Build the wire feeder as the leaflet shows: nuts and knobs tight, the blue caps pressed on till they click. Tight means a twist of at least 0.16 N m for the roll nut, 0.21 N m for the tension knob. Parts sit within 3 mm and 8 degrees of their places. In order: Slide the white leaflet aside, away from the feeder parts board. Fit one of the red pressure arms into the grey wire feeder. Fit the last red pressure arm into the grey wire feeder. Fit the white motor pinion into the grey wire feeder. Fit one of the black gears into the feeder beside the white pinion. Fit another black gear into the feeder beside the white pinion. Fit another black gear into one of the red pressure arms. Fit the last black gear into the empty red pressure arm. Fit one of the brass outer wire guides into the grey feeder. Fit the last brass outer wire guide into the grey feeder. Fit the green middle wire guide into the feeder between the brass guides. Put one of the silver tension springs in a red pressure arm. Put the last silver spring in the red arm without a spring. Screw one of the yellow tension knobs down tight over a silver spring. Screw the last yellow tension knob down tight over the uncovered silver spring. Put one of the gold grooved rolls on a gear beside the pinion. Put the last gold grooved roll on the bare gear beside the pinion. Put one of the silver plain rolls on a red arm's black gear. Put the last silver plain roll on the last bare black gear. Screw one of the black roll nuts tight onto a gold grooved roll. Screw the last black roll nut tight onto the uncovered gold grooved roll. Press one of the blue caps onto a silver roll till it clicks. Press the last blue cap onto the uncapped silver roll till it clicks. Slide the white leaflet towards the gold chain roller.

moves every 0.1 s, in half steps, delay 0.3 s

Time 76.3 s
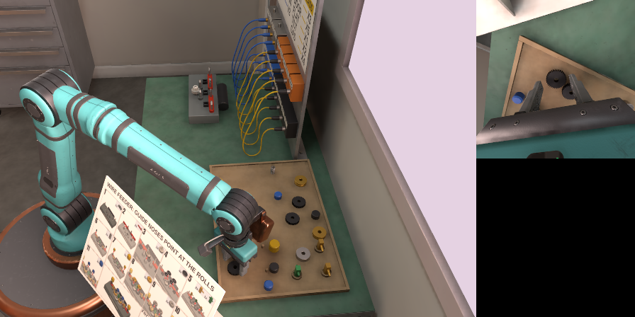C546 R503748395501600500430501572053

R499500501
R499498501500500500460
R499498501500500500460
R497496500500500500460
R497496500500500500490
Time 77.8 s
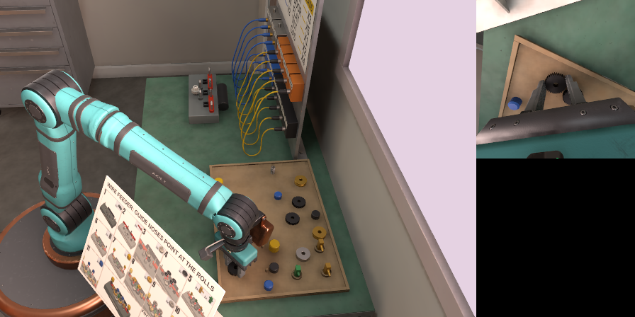C546 R504751395500600500430500572039

R480452592500488500500
R476464613500480500500
R474476627500474500500
R472482632500468500500
R472482631502466499500
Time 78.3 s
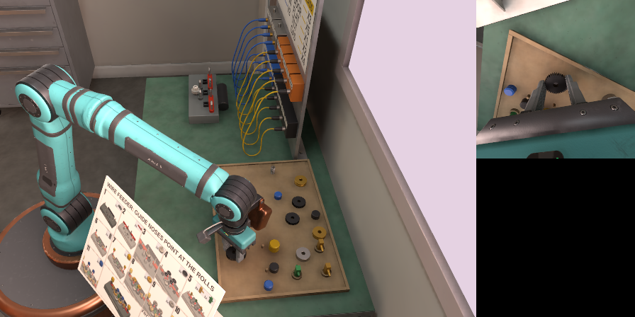C546 R502742403500600500429500570039

R471482630503464500500
R472484630503464501500
R472484631501464502500
R473484632500464500500
R473484632502464499500
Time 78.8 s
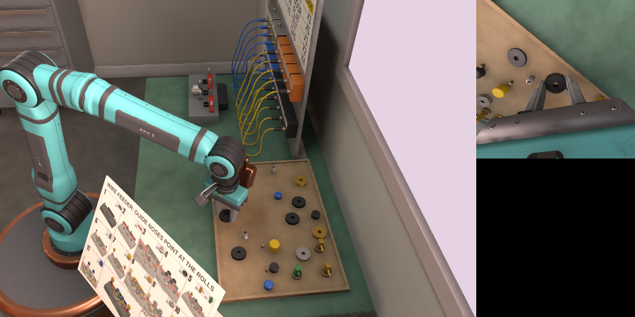C546 R496737431501600499414501552039

R472482631502464499500
R472484632502464499500
R474484632502464499500
R473484633502466500500
R472484632502466502500
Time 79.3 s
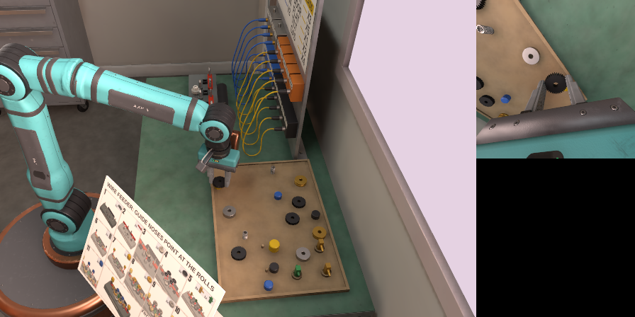C546 R491735460500600499404501526039

R472484632502464502500
R473484632502464500500
R474482632502464500500
R474482633502464500500
R473484632502464500500
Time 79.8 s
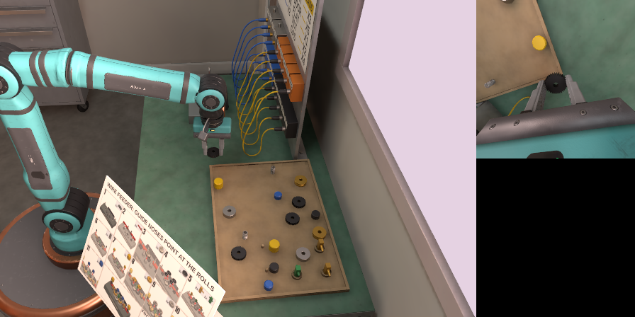C546 R485732489500600499400500500039

R474484631502464500500
R472484631502464500500
R473484632502464501500
R473484633502464501500
R474484632500464500500
